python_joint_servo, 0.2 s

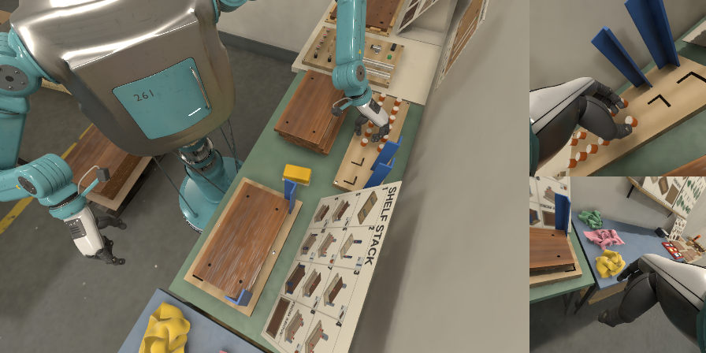R joints 11 50 -18 144 26 -94 68, 375 -252 180, 2 18 -98, 95 -31 -3, 47, tips 15 4 124, 15 89 126, 6 44 74. L joints 41 89 -75 114 25 -51 98, 374 506 82, 0 0 -100, -78 -63 0, 33, tips 15 -23 124, 24 -71 125, 6 -71 125. Torso joints 363. Base. Camera 687 21 808, -42 16 -89, 47 88 -6
right.servo_j([0.191, 0.872, -0.320, 2.511, 0.460, -1.648, 1.190])
right.gripper.move(0.047)
right.move_thumb(0.015, 0.004, 0.124)
right.move_index(0.015, 0.089, 0.126)
right.move_middle(0.006, 0.044, 0.074)
left.servo_j([0.718, 1.560, -1.306, 1.989, 0.438, -0.888, 1.710])
left.gripper.move(0.033)
left.move_thumb(0.015, -0.023, 0.124)
left.move_index(0.024, -0.071, 0.125)
left.move_middle(0.006, -0.071, 0.125)
torso.move(0.363)
base.move(0.000, 0.000, 0.000)

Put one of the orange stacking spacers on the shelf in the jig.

right.move_thumb(0.015, 0.004, 0.125)
right.move_index(0.015, 0.088, 0.125)
left.servo_j([0.711, 1.550, -1.310, 1.974, 0.426, -0.878, 1.718])
left.gripper.move(0.034)
left.move_thumb(0.016, -0.022, 0.125)
left.move_index(0.024, -0.071, 0.126)
left.move_middle(0.006, -0.071, 0.126)
